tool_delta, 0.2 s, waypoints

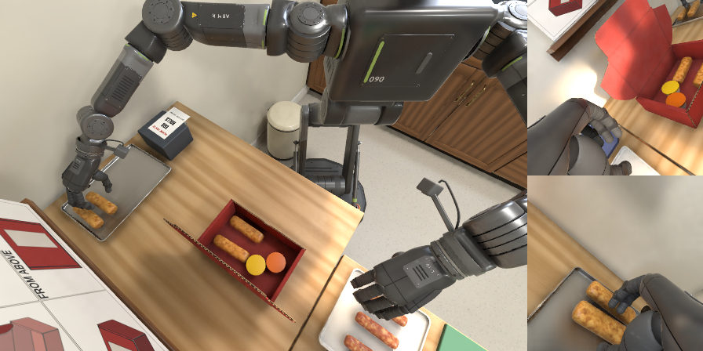R -478 634 278, -9 99 -14, -51 -17 -84, 46, tips 15 16 125, 23 77 126, 7 77 126, -10 40 66, -22 39 60. L 196 504 45, -16 98 -7, 89 17 41, 32, tips 15 -23 124, 21 -70 125, 4 -71 125, -12 -71 122, -28 -73 110. Base. Camera 1539, -1 88 48, 100 1 0

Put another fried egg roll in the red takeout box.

R500500503500500500501t500500500i500500500m500500500r500500500l500500499 L500500500501500499501t500500500i500500500m500500500r500500500l500500500 B500500500
